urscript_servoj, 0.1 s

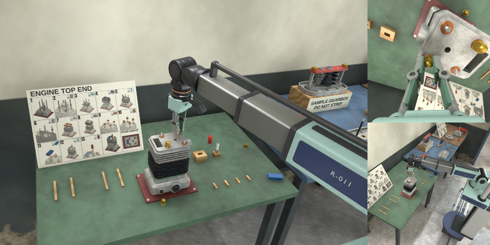R joints -19 92 141 141 0 -92 170, 751 237 228, 0 0 -100, -48 88 0, 14. Torso joints 698. Base. Camera -109 606 850, 77 -35 -54, -36 -93 8
servoj([-0.3257, 1.6070, 0.141, 0.141, 0.0014, -1.6097, 2.9649])
rq_move(218)
set_torso([0.698])
set_base([0.000, 0.000, 0.0000])

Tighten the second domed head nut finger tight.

servoj([-0.3260, 1.6071, 0.140, 0.140, 0.0016, -1.6098, 2.9690])
rq_move(236)
set_base([0.000, 0.000, 0.0002])
